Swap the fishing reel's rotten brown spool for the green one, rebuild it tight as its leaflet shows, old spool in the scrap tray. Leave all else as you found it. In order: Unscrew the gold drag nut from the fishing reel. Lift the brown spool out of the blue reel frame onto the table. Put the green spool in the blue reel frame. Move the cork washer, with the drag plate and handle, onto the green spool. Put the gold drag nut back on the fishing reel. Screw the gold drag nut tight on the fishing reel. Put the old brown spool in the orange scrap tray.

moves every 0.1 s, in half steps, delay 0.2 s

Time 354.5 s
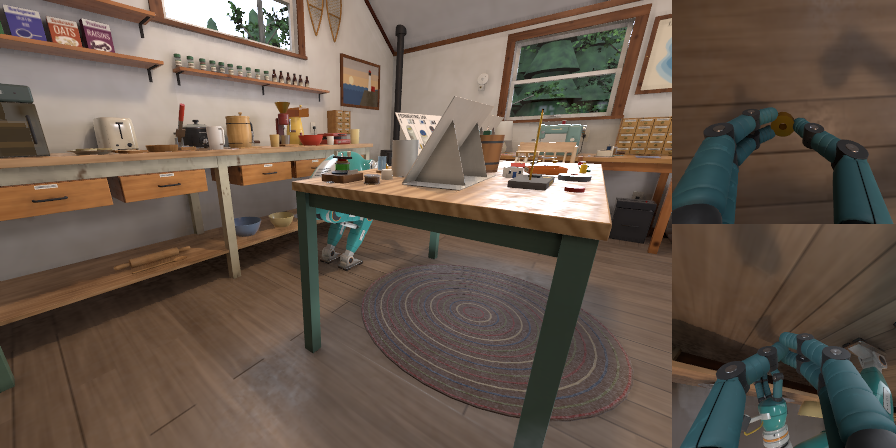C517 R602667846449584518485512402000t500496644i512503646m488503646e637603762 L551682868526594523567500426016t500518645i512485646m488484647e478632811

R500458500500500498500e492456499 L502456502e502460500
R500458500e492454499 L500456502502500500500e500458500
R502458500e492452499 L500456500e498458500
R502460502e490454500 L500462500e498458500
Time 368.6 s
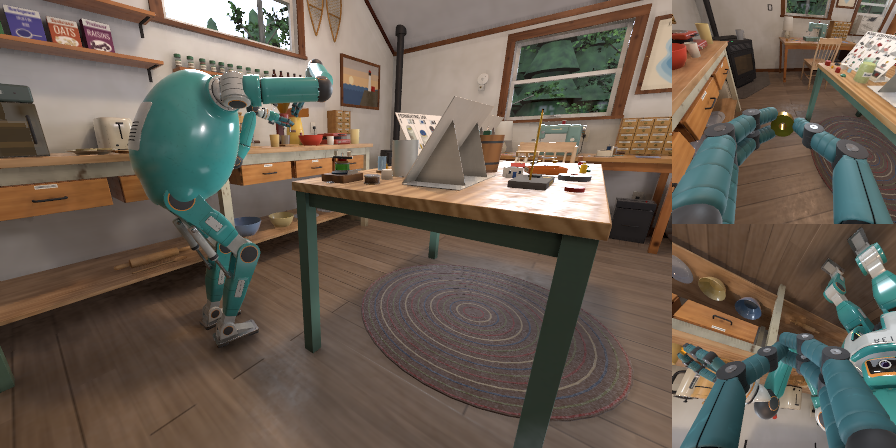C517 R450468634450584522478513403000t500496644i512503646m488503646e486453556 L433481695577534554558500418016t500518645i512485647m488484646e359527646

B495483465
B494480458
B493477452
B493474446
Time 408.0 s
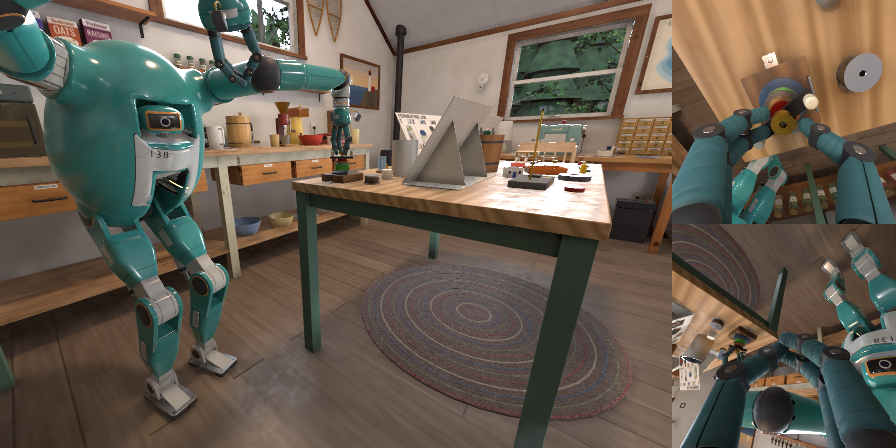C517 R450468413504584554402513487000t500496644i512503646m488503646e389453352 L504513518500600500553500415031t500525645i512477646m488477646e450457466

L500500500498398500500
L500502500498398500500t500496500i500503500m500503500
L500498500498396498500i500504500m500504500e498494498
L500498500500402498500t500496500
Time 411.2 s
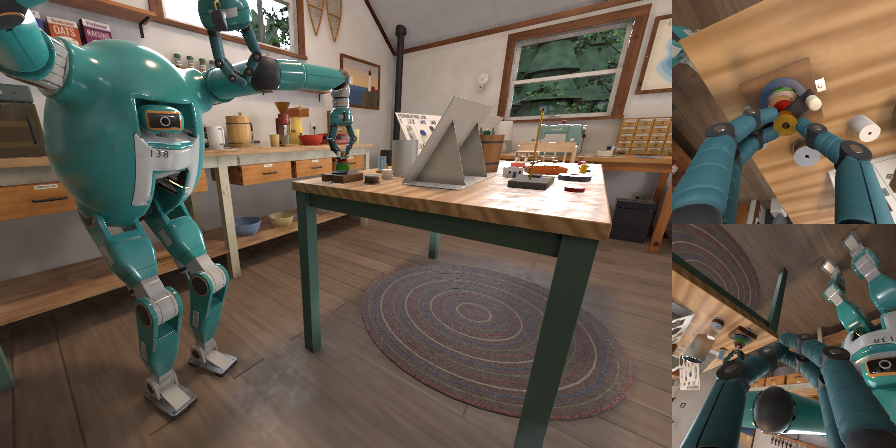C517 R450468413504584554402513487000t500496644i512503646m488503646e388453352 L504513518500600500591500542017t500521645i512486646m488488646e450457466

L500500502502604502500
L500500500502604500500t500490497i500508498
L500498500502604500500i500509497m500508497e500500500
L502498500502606500500t500489496
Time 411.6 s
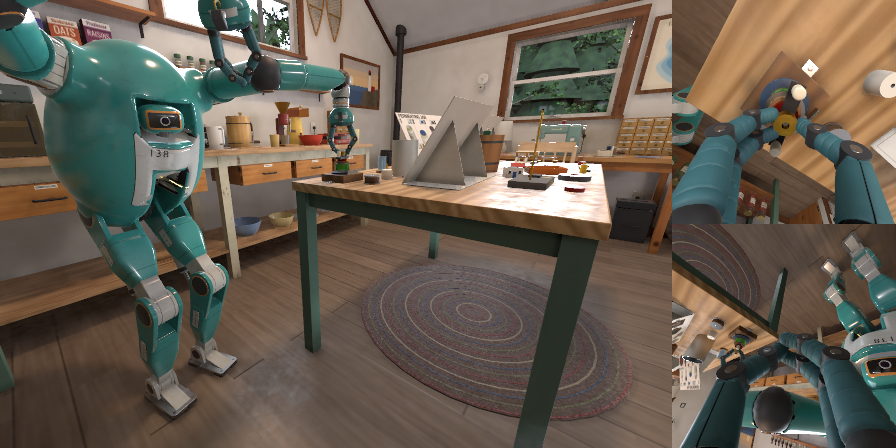C517 R450468413504584554402513487000t500496644i512503646m488503646e388453352 L504513519500600500596500472017t500521645i512486646m488488646e450457466

L502500500502606502500t500488496i500510496m500509497
L500500500502604502500e502498500
L502498500500604500500
L502498500500606500500
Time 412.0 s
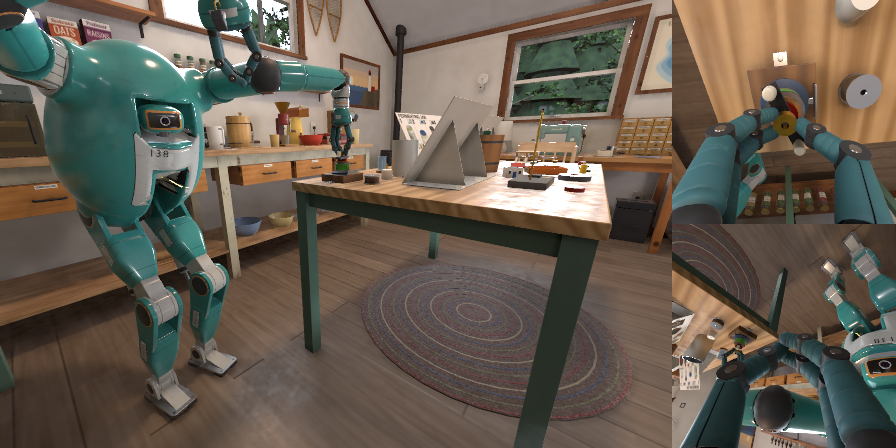C517 R450468413504584554402513487000t500496644i512503646m488503646e388453352 L504513519500600500555501416016t500520645i512486646m488488646e451458466

L500500498502606500500
L500500498502604500500e498500500
L500500498502604502500
L500500498502606502500
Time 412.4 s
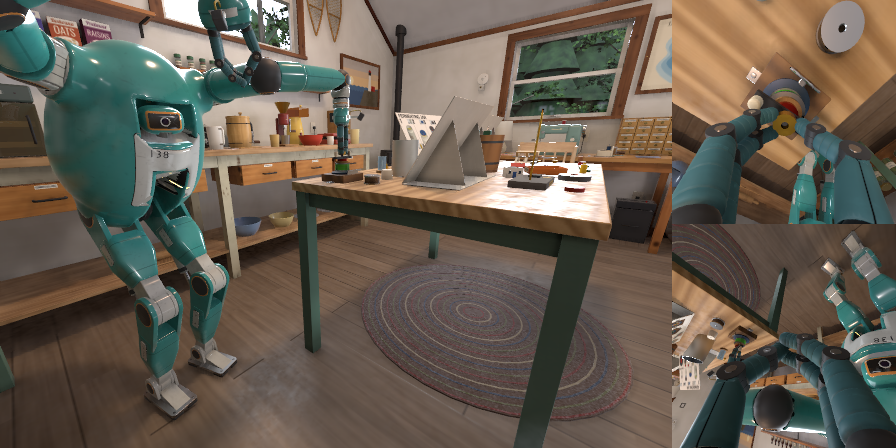C517 R450468413504584554402513487000t500496644i512503646m488503646e389453352 L504513519500600500478500402016t500520645i512486646m488488646e451458466

L500500498502604502500
L500500498502604500500e502498500
L500500498502606500500
L498498498502606502500
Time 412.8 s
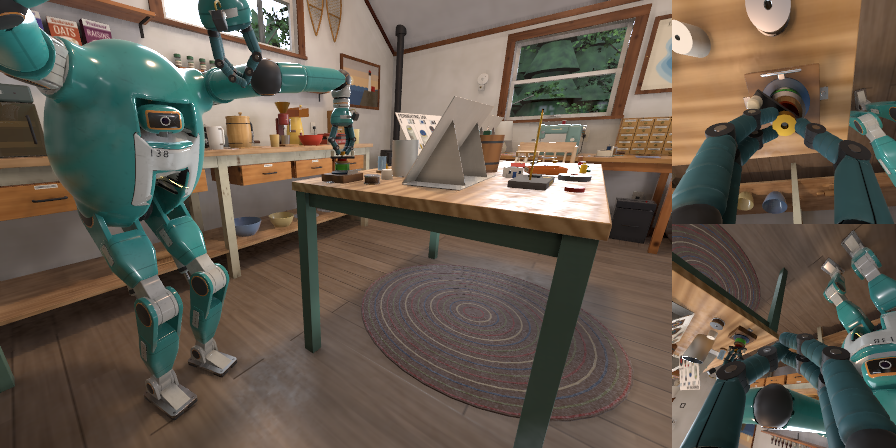C517 R450468413504584554402513487000t500496644i512503646m488503646e388453352 L505513519500600500415500448016t500520645i512486646m488488647e451459466

L498500498502604502500
L498500498500604502500e500500500
L498500498502604502500
L498500498502604502500
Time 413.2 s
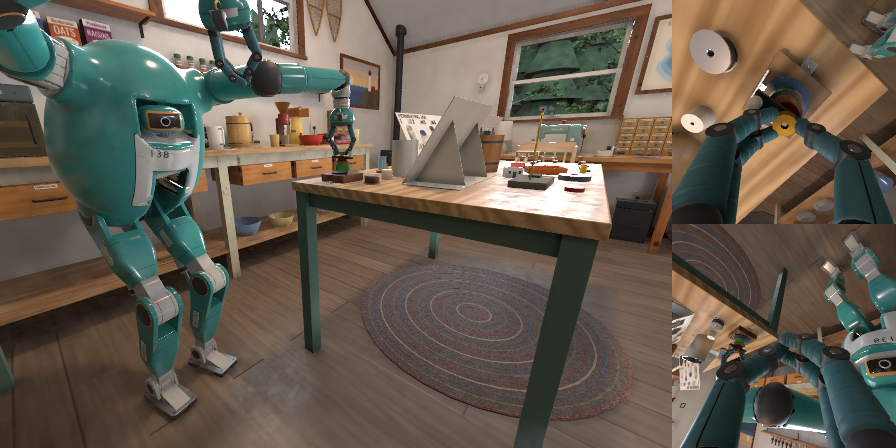C517 R451468413504584554402513487000t500496644i512503646m488503646e389453352 L505513519500600500403500525016t500520645i512486646m488487647e451459466

L498500498502606502500e500500500
L498500500502606502500
L498500500502604500500
L498500500502604500500
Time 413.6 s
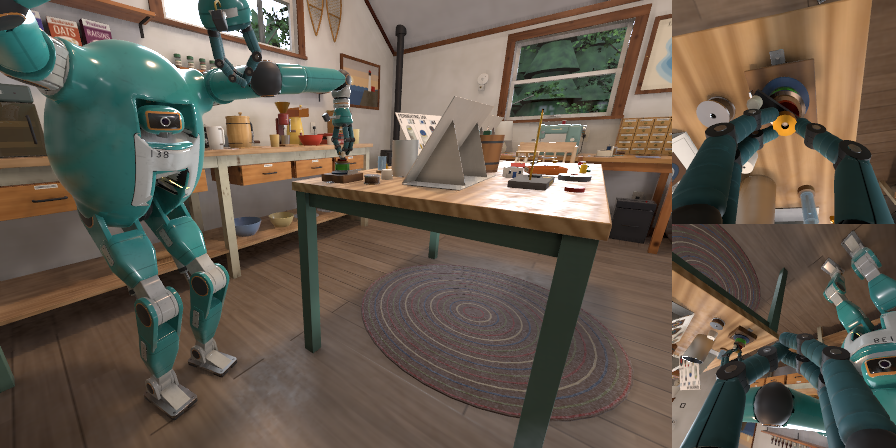C517 R450468413504584554402513487000t500496644i512503646m488503646e389453352 L505513519500600500451500587016t500520645i512486646m488488647e451460466

L498500500502606502500
L500500500502598502500t500492497i500508497m500508497e502500502
L500500502502560500500t500497499i500503499m500503499
L500498502500518500500t500501500i500499500m500499500
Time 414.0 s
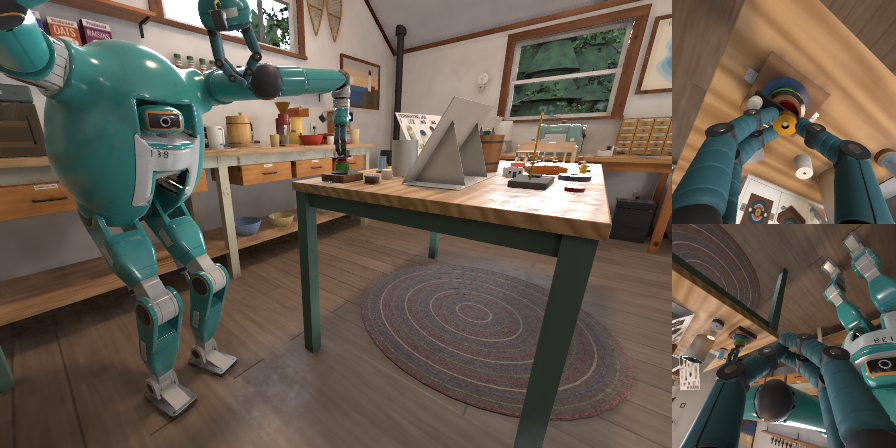C517 R450468413504584554402513487000t500496644i512503646m488503646e389453352 L505514519500600500528500596016t500520645i512486646m488488647e451461466

L500500502500496500500t500502500i500498500m500498500
L500500502500482500500t500503500i500497500m500496500
L500500500500448500500t500504500i500496500m500496500
L500500500498414498500t500504500i500492500m500490500
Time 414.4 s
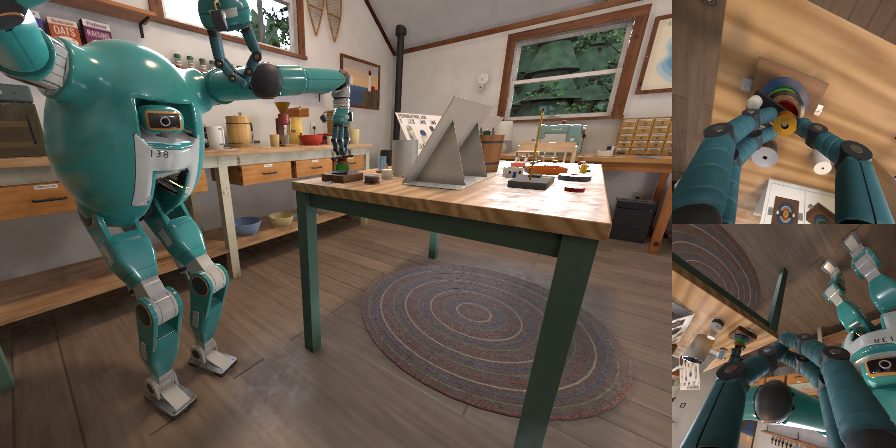C517 R450468413504584554402513487000t500496644i512503646m488503646e388453352 L505513519500600500540500592020t500522645i512485646m488486647e451461466

L500500500498398498500t500501500i500492500e498492498
L500500500498398500500i500495500m500494500
L500498500498398500500
L500500500498396500500e498494498
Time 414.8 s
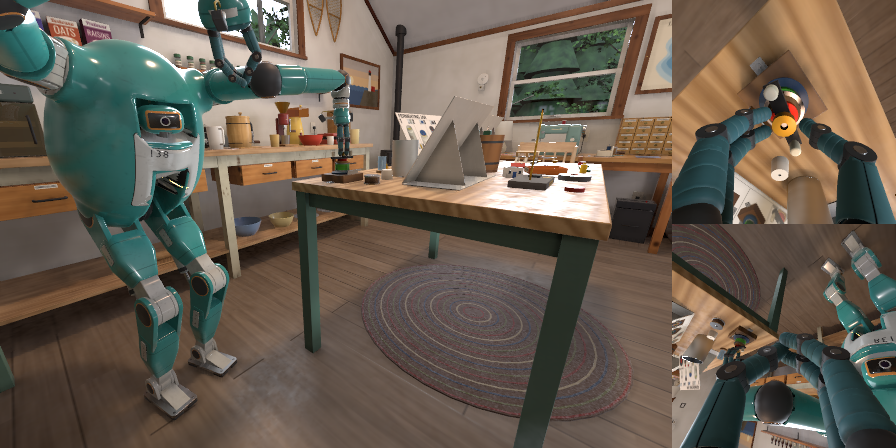C517 R450468413504584554402513487000t500496644i512503646m488503646e389453352 L505513519500600500477500597031t500526645i512477646m488477647e451460466

L500500500498396500500
L500500500498396500500
L500500500500396498500e498496498
L500500500500396498500
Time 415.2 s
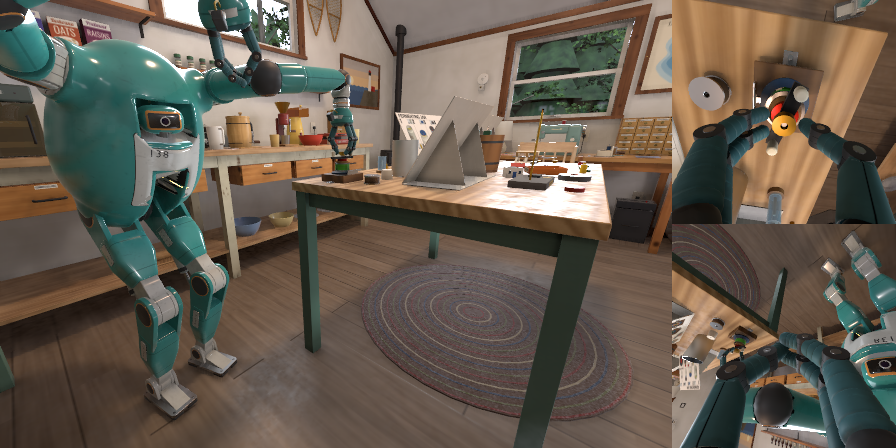C517 R450468413504584554402513487000t500496644i512503646m488503646e389453352 L504513519500600500415500552032t500525645i512476646m488476647e451459466

L500500500498398500500
L500500500498398500500e500494500
L500500500498396498500
L500500500498396498500
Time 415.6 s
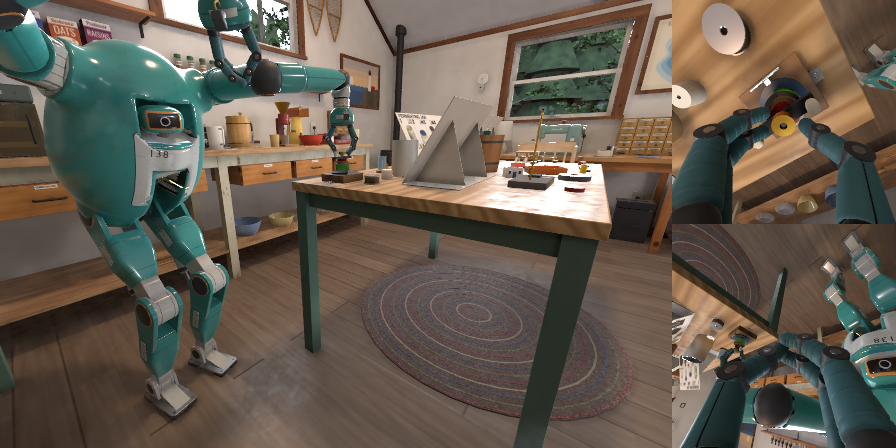C517 R450468413504584554402513487000t500496644i512503646m488503646e389453352 L504513519499600500403500476032t500525645i512476646m488476647e451459466

L500500500498396498500e500496500
L500500500498396498500
L500500500498396500500
L500500500498396500500e500494500
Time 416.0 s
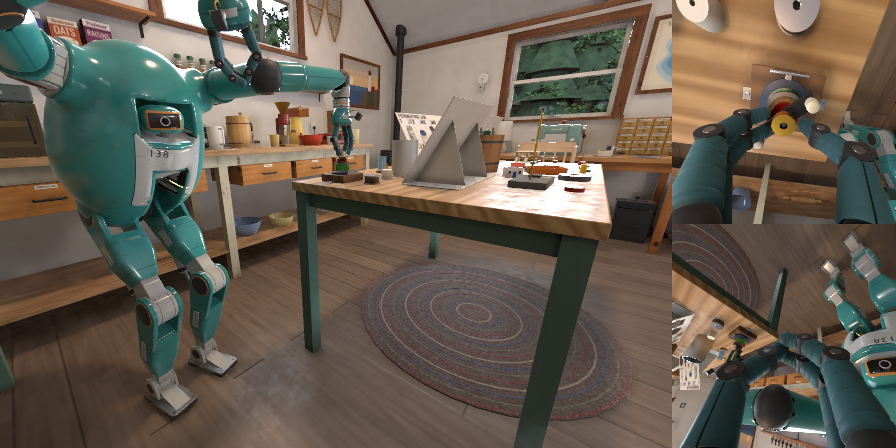C517 R450468413504584554402513487000t500496644i512503646m488503646e389453352 L505513519500600500449500414032t500525645i512476646m488476647e451458466

L500500500498398498500
L500500500498396498500
L500500500498396500500e500498500
L500500500498396500500
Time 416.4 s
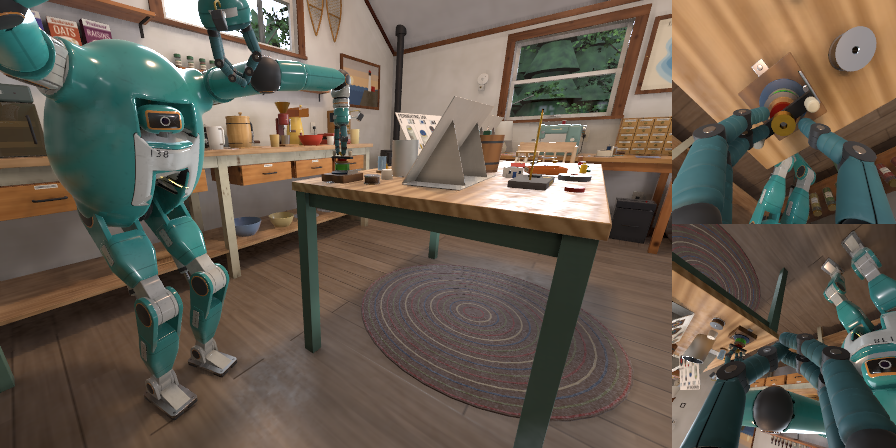C517 R450468413504584554402513487000t500496644i512503646m488503646e388453352 L504513519500600500525500403032t500525645i512476646m488476647e451457466

L500500500498396500500
L500500500498396500500e500496500
L500500500500398500500
L500500500500398500500t500496500i500504500m500505499
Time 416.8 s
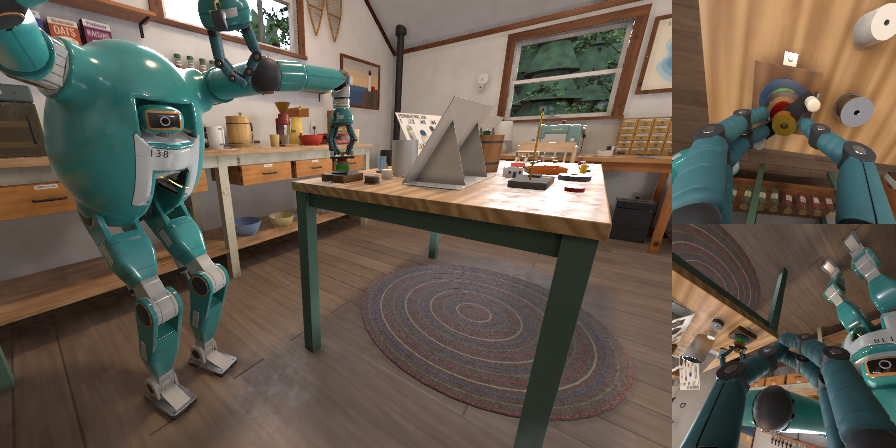C517 R450468413504584554402513487000t500496644i512503646m488503646e388453352 L504513519500600500587500451032t500525645i512476646m488476647e451457466

L500500500498396498500i500505500m500506499e498496498
L500500500498402498500t500496500m500506500
L500500500500440500500t500496500i500505500m500505500
L500500500500480500500t500498500i500505500m500504500
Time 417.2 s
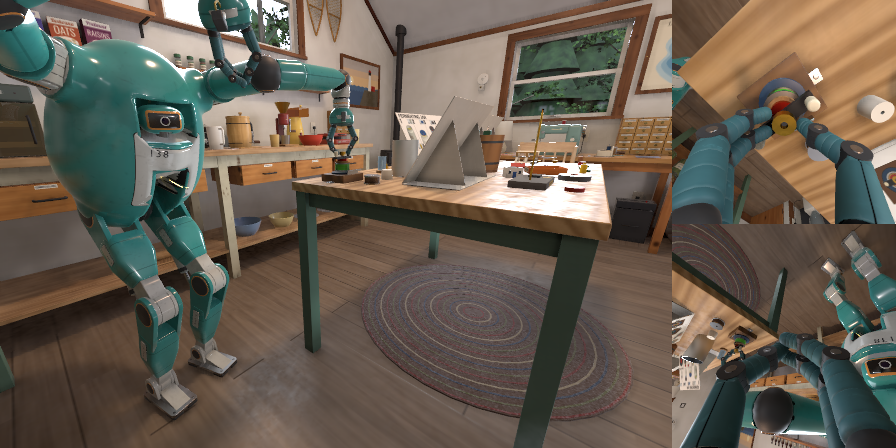C517 R450468413504584554402513487000t500496644i512503646m488503646e388453352 L505513519500600500596500527025t500522645i512479646m488480646e451457466

Lt500501500i500505500m500505500
Li500502500m500505500
Li500499500m500505500
Lt500497499i500502499m500501499
Lt500492498i500506498m500504498
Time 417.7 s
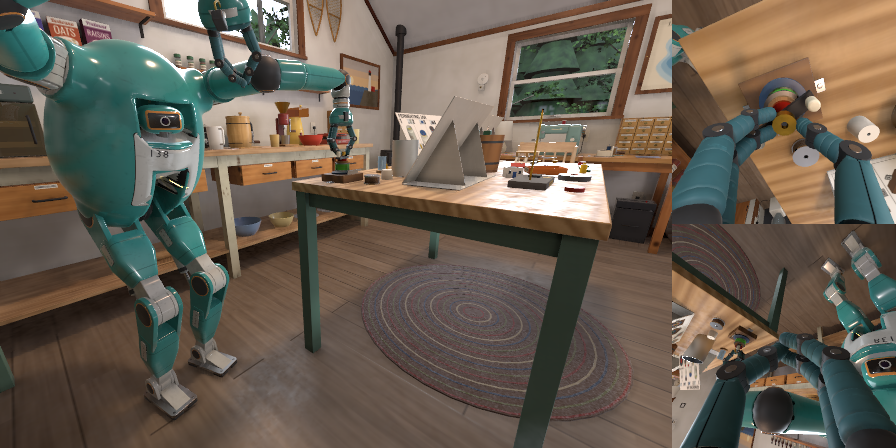C517 R450468413504584554402513487000t500496644i512503646m488503646e389453352 L504513519500600500590500543020t500522646i512483647m488486647e451457466

Lt500491498
Lt500493498m500505498
Lt500493498i500506498m500506498
Lt500492497i500507497m500507497
hold
Li500508498
Li500507498
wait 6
L500500500500544500500
L500500500502588500500e500496500
L500500500502604502500
L500500500502604502500
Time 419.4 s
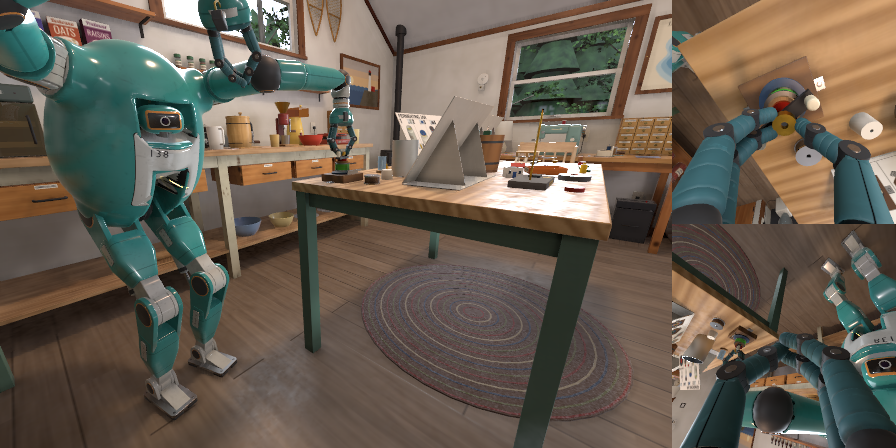C517 R450468413504584554402513487000t500496644i512503646m488503646e389453352 L504513519500600500595500530017t500520645i512485646m488487646e451457466

L500500500502604500500t500491497i500508497m500506498
L500500500502606500500t500492497i500507497e500500500
L500500500502606502500
L500500500502604502500t500490497i500508498m500507498
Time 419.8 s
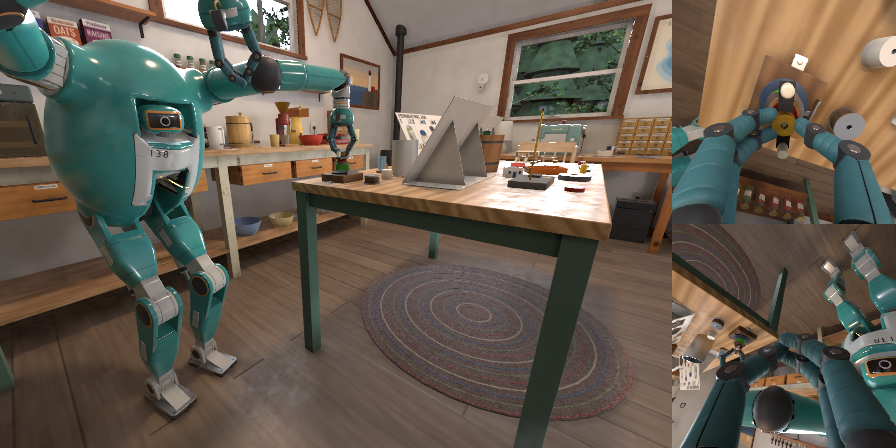C517 R450468413504584554402513487000t500496644i512503646m488503646e388453352 L504514519500600500588500453017t500520645i512485646m488486646e451457466

L500500500500606500500t500492498i500507498m500506498
L500500498500606500500t500491497i500508498m500507498e500498500
L500500498502604500500t500490496i500509496m500509497
L500500500502604502500t500491497i500509497m500508498
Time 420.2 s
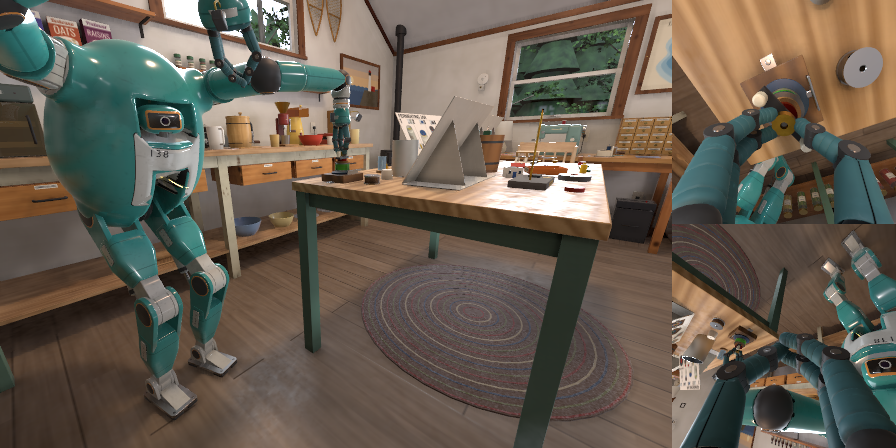C517 R450468413504584554402513487000t500496644i512503646m488503646e388453352 L504514519500600500527500404017t500519645i512485646m488486646e451458466

L500500500502606502500t500493497i500508497m500507497e500500500
L500500500502606500500m500507498
L500500498502604500500t500492497
L500500498502604502500t500490497i500509497m500508497
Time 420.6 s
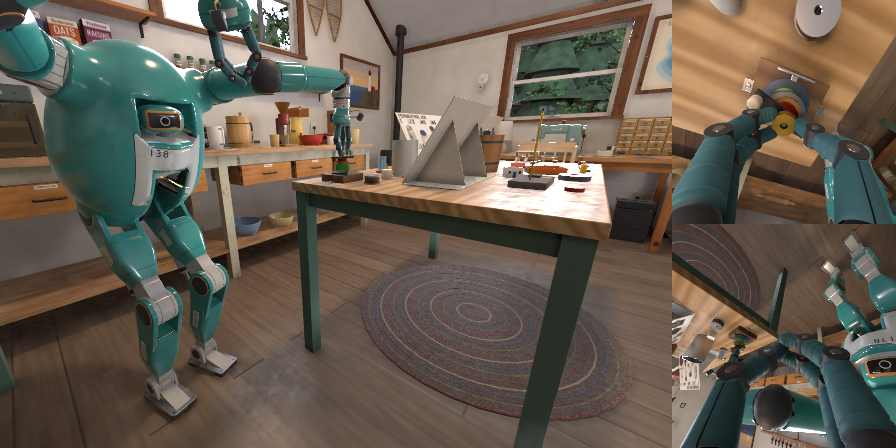C517 R450468413504584554402513487000t500496644i512503646m488503646e388453352 L504514519500600500450500413016t500519645i512485646m488486647e451458466

L500500498502606502500t500492498i500507498m500507498e502498500
L500500500502606500500t500491497i500508497m500508497
L500500498500604500500t500490497i500509497m500509497
L500500498502604502500t500488496i500510496m500510496
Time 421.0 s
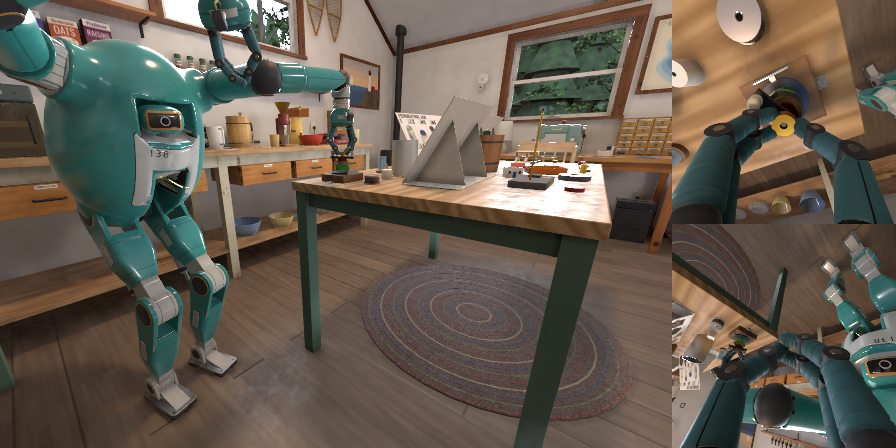C517 R450468413504584554402513487000t500496644i512503646m488503646e389453352 L505514519500600500403500475016t500519645i512485646m488486647e451459466

L500500498502606502500e498502500
L500500498502606502500
L500500500502604502500t500490496i500508497m500508497
L498500500502604500500t500488496i500509497m500509497
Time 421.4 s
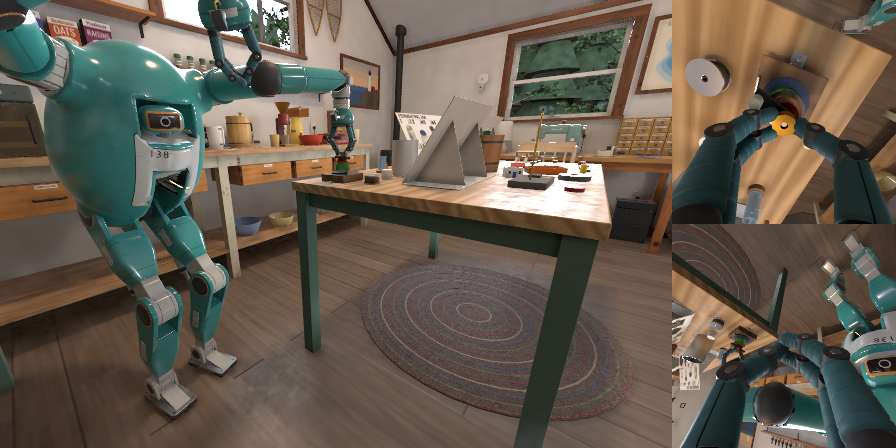C517 R450468413504584554402513487000t500496644i512503646m488503646e389453352 L505514519500600500415500553016t500519645i512486646m488487646e451459466

L498500500502604500500t500492497i500506498m500506498e498500498
L500500500502606502500t500491497
L500500500502606502500t500490496i500508497m500508497
L500500500502596500500t500492497i500506498m500506498
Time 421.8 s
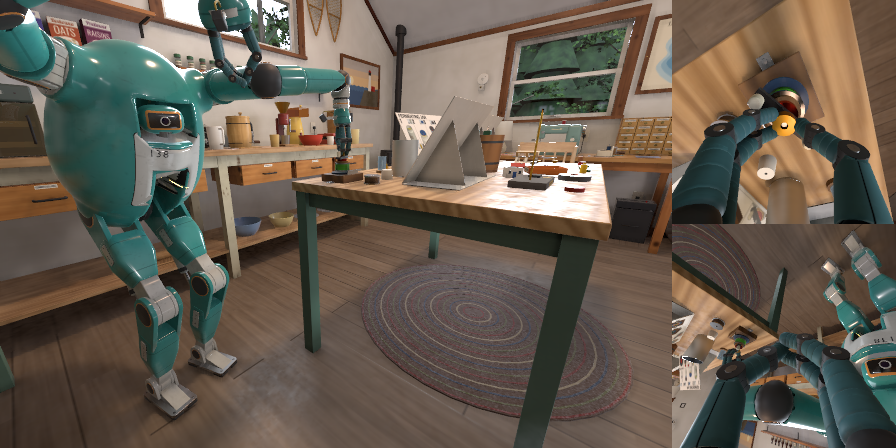C517 R450468413504584554402513487000t500496644i512503646m488503646e388453352 L505514519500600500478500598016t500519645i512486646m488487646e451460466

L500500500500560500500t500497499i500502499m500502499
Lt500501500i500499500m500499500
L500500500500496500500t500502500i500498500m500498500
L500500500500482500500t500503500i500497500m500496500e498492498
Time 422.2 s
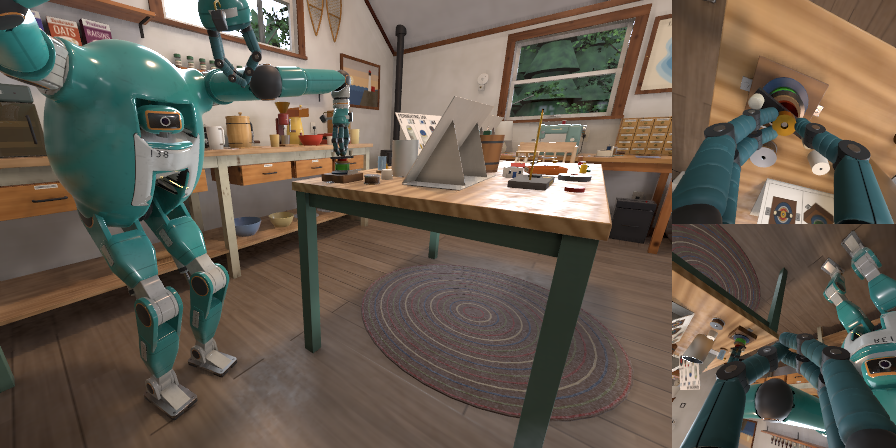C517 R450468413504584554402513487000t500496644i512503646m488503646e389453352 L505514519500600500543500591017t500520645i512485646m488487646e451462467

L500500500500448500500t500504500i500496500m500496500
L500500500500414500500t500505500i500493500m500491500
L500500500498398498500t500503500m500493500e498494498
L500500500498396498500t500500501m500495500
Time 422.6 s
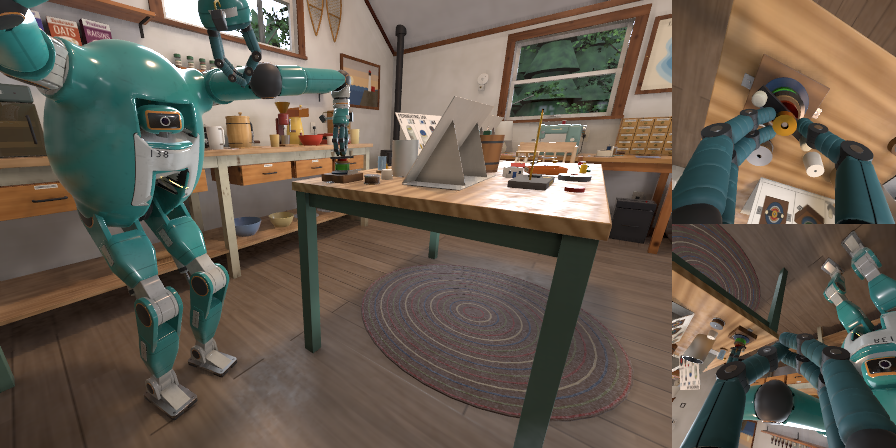C517 R450468413504584554402513487000t500496644i512503646m488503646e388453352 L505514519500600500525500597023t500523645i512482646m488483647e451461466

L500500500498396500500t500499500
L500500500498398500500e500494500
L500500500498396498500
L500500500498396500500
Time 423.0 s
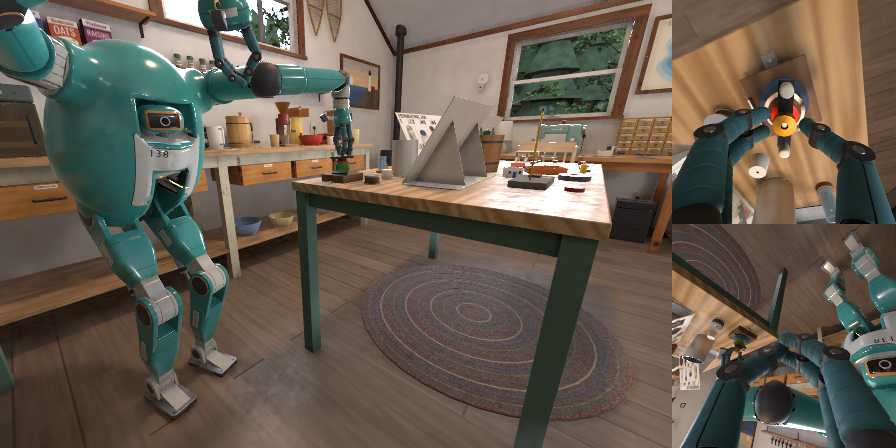C517 R450468413504584554402513487000t500496644i512503646m488503646e388453352 L504514519500600500449500586032t500525646i512477646m488477647e451460466

L500500500498396500500e500494500
L500500500498396498500
L500500500498398498500
L500500500498396500500e502496500
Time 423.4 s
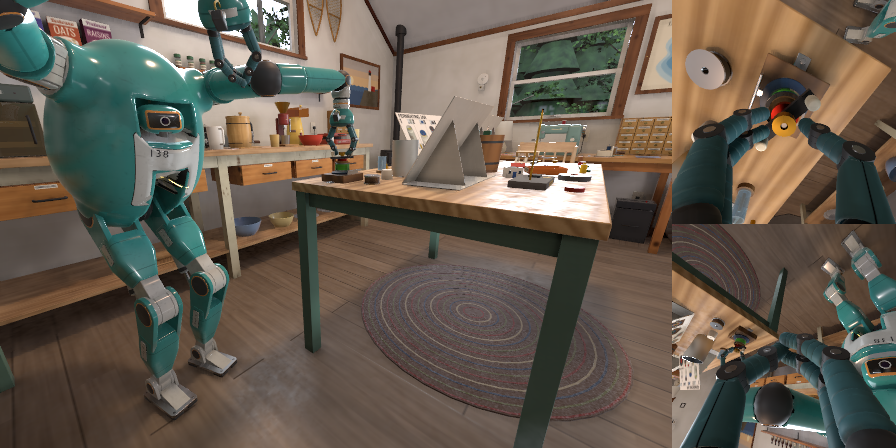C517 R450468413504584554402513487000t500496644i512503646m488503646e388453352 L505514519500600500403500524031t500525645i512476646m488476647e451459466

L500500500498396500500
L500500500498396500500
L500498500498398498500e500494500
L500500500500398498500
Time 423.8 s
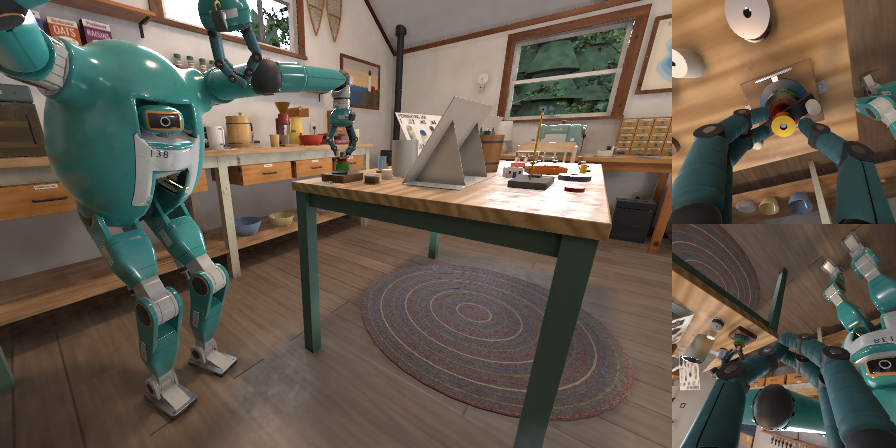C517 R450468413504584554402513487000t500496644i512503646m488503646e389453352 L505514519500600500415500448031t500525645i512476646m488476647e451459466

L500500500498396500500
L500500500498396500500e500494500
L500500500498396498500
L500500500498396498500
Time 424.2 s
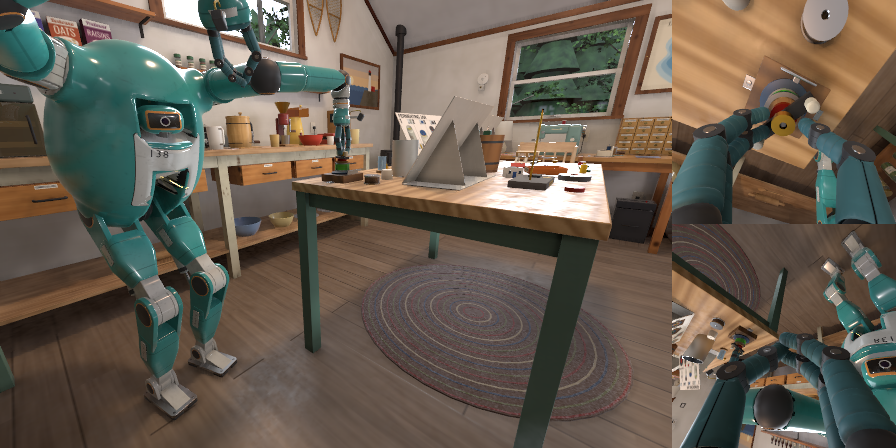C517 R450468413504584554402513487000t500496644i512503646m488503646e389453352 L504514519500600500477500403031t500525645i512476646m488476647e451458466

L500500500498396500500e500496500
L500500500498398500500
L500500500498398500500
L500500500498396500500e500496500
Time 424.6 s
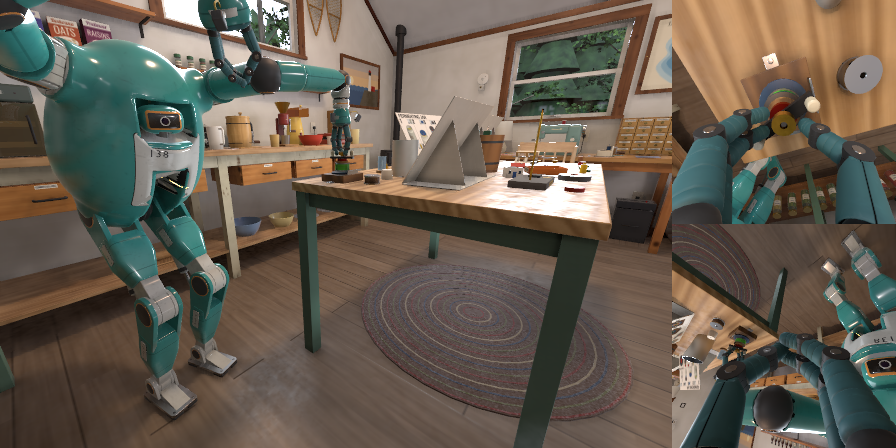C517 R450468413504584554402513487000t500496644i512503646m488503646e388453352 L505514519500600500553500415031t500525645i512476646m488476647e451457466

L500500500500396498500
L500500500500396498500t500496500i500504500m500504500
L500500500498396500500t500495500m500505500e500496500
L500500500498404500500t500495500i500504500m500505500
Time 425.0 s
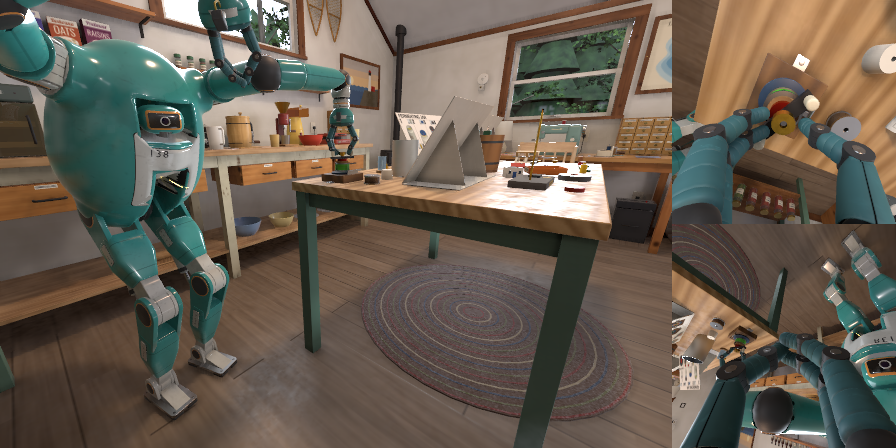C517 R450468413504584554402513487000t500496644i512503646m488503646e388453352 L505514519500600500598500478031t500525645i512476646m488476647e450457466

L500500502498440500500t500495500i500504500m500505500
L500500500500478500500t500499500i500504500m500505500
L500500500500496500500t500501500i500504500m500505500
Lt500501500i500505500m500505500
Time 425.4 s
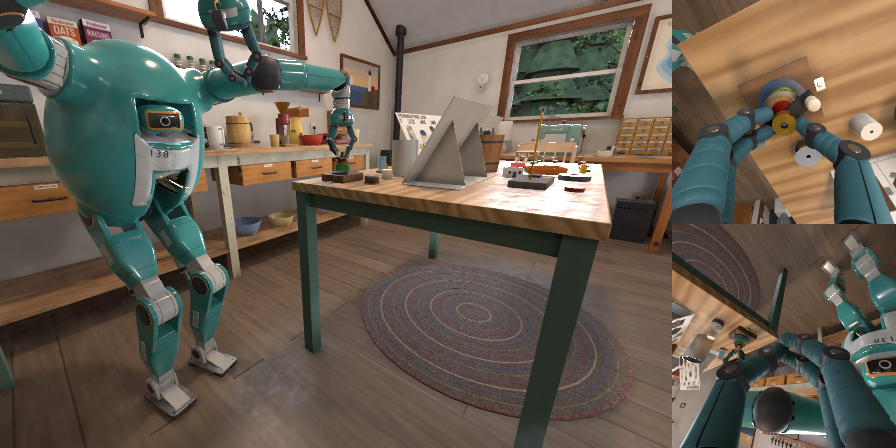C517 R450468413504584554402513487000t500496644i512503646m488503646e388453352 L505514519500600500591500542022t500521646i512481646m488481647e451457466

Li500499500m500505500
Lt500496499i500501499m500502499
Lt500491497i500505498m500504498
Lt500489496i500507498m500506497
Lt500492497i500506498m500506498
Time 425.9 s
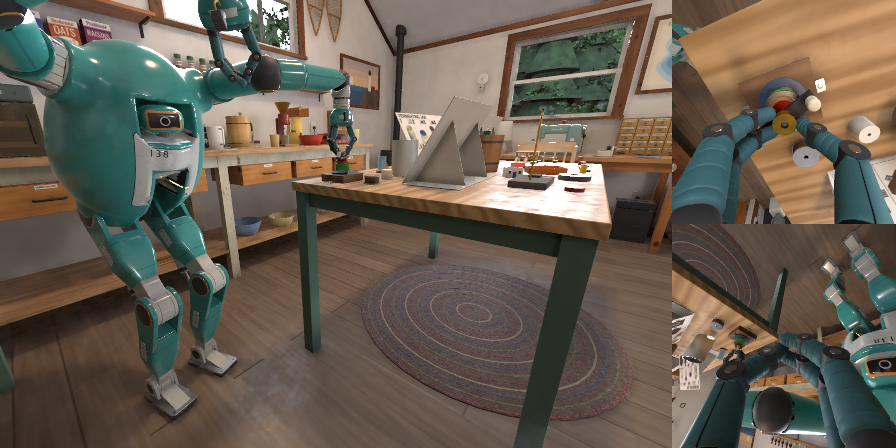C517 R450468413504584554402513487000t500496644i512503646m488503646e388453352 L505514519500600500590500543019t500520646i512483646m488486647e451457466

Lt500491497i500507498m500507497
hold
hold
Lm500506498
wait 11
L500500500502544500500
L500500500502590500500e500498500
L500500500502604500500
L500500500502604500500m500507498
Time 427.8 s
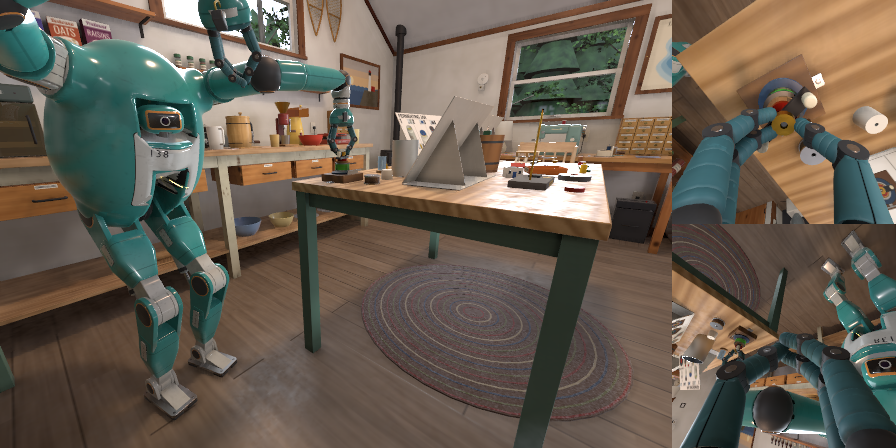C517 R450468413504584554402513487000t500496644i512503646m488503646e388453352 L505514519500600500598500521017t500519645i512484646m488486646e451457466

L500500500502606502500i500508497m500508497
L500500500502606502500t500489496e500496500
L500500500502604500500i500509497m500509497
L500500500500604500500t500488496
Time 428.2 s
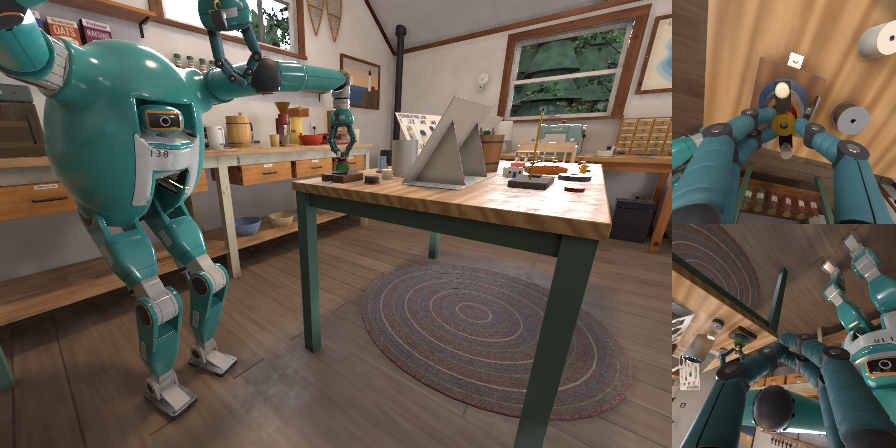C517 R450468413504584554402513487000t500496644i512503646m488503646e388453352 L505514519500600500583500444017t500519645i512484646m488486646e451458466

L500500500502606502500m500509496
L500500500502606502500e500500500
L500500500502604500500
L500500500502604500500
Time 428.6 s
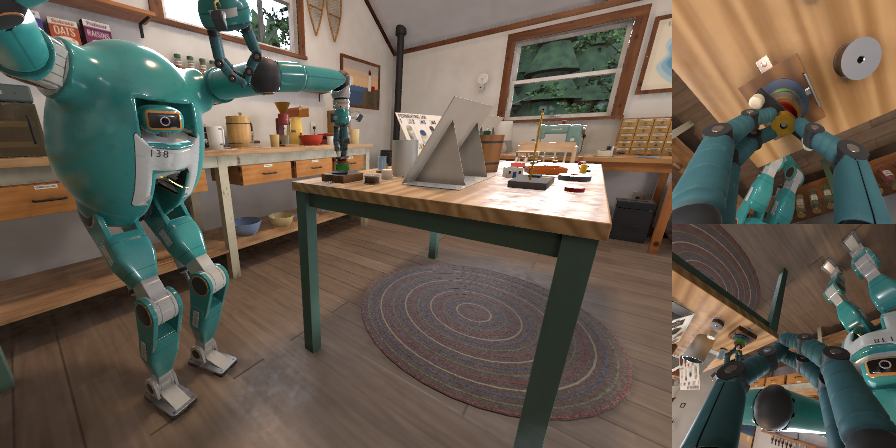C517 R450468413504584554402513487000t500496644i512503646m488503646e388453352 L504514519500600500518500402016t500519645i512484646m488486646e451458466

L500500500502606502500
L502500500502604502500e502498502
L502500500500604500500
L500500498500606500500
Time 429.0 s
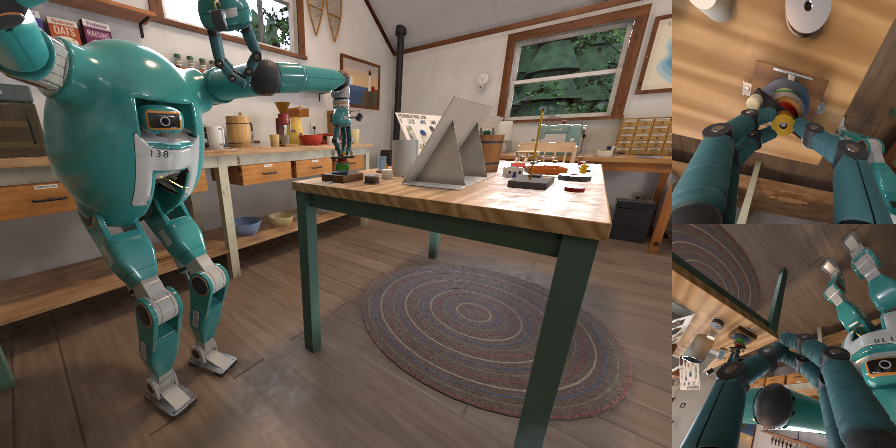C517 R450468413504584554402513487000t500496644i512503646m488503646e388453352 L504514519500600500442500419016t500518645i512484646m488486646e451459466

L500500498502606500500
L500500498502604502500e500500500
L500500498502604502500
L500500498502606500500
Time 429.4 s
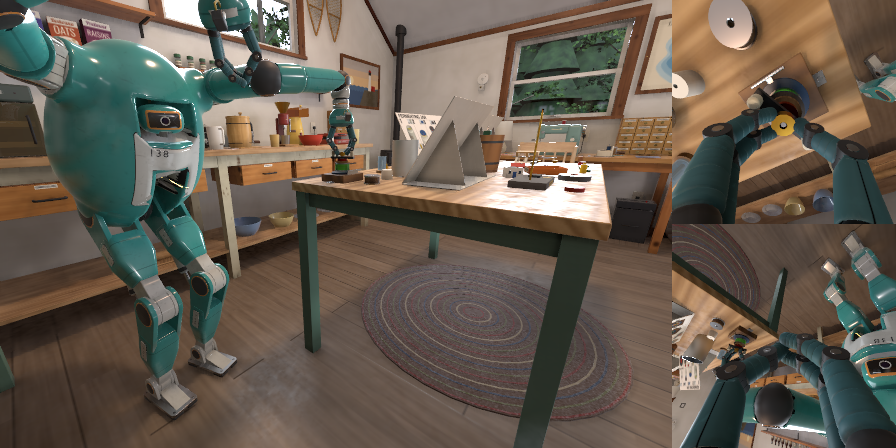C517 R450468413504584554402513487000t500496644i512503646m488503646e388453352 L504514519500600500401500485016t500518645i512484646m488486646e451459466

L500500498502606500500e498502498
L500500498502606502500
L500500498502606502500
L500500498502604500500
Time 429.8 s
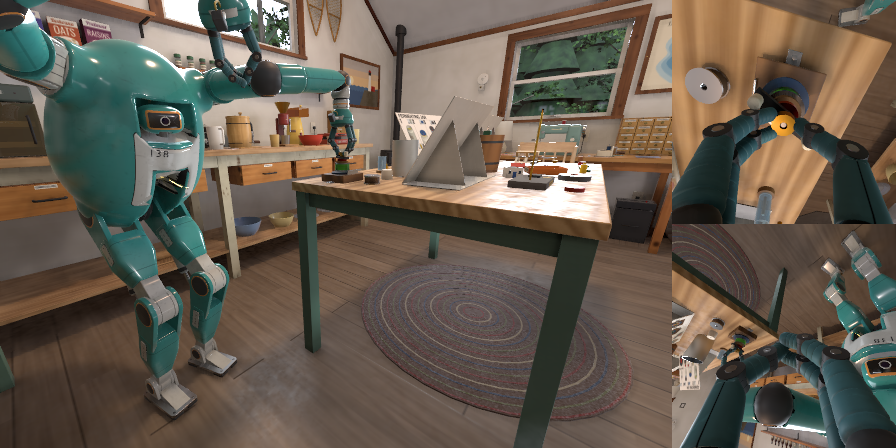C517 R450468413504584554402513487000t500496644i512503646m488503646e388453352 L504514519500600500421500561016t500518645i512484646m488486646e451459466

L498500498502604500500e498500498
L498500498502606502500
L498500498502606502500
L498500498502596502500t500491497i500506498m500507498
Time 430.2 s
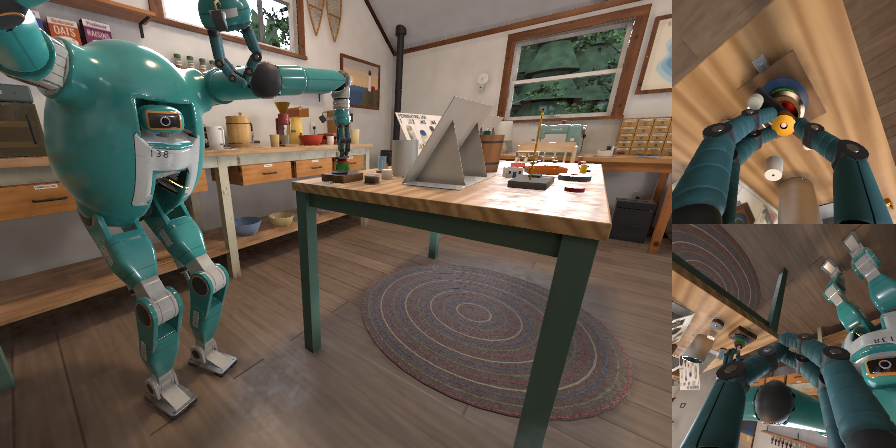C517 R450468413504584554402513487000t500496644i512503646m488503646e389453352 L505514519500600500489500599016t500519645i512485646m488486646e451460466

L498500498500558500500t500497499i500502499m500502499
Lt500501500i500499500m500499500
L498500500500498500500t500502500i500498500m500497500
L500500500500482500500t500503500i500496500m500496500
